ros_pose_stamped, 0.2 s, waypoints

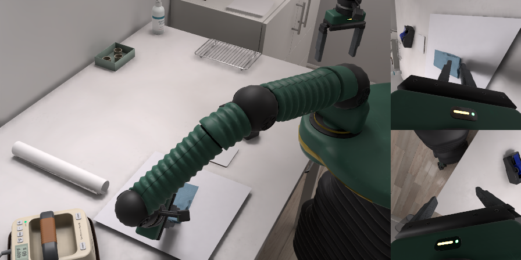R 381 4 222, 0 0 -100, 0 100 0, 110. L 37 633 48, 48 -46 -74, -54 51 -67, 26. Base. Camera -776 900 991, 73 -28 -62, -32 -94 5
right_pose: {position: {x: 0.3807, y: 0.0040, z: 0.2219}, orientation: {x: 0.000, y: -1.000, z: 0.002, w: 0.001}}
right_gripper: {position: 0.1100}
left_pose: {position: {x: 0.0365, y: 0.6326, z: 0.0478}, orientation: {x: -0.367, y: 0.858, z: -0.331, w: 0.141}}
left_gripper: {position: 0.0262}
base: {forward: 0.0000, left: 0.0000, turn_left: 0.000}

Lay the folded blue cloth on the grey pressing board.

right_pose: {position: {x: 0.3808, y: 0.0034, z: 0.2220}, orientation: {x: 0.000, y: -1.000, z: 0.001, w: 0.000}}
left_pose: {position: {x: 0.0271, y: 0.6421, z: 0.0755}, orientation: {x: -0.375, y: 0.877, z: -0.277, w: 0.118}}
left_gripper: {position: 0.0286}
base: {forward: -0.0001, left: 0.0000, turn_left: 0.000}
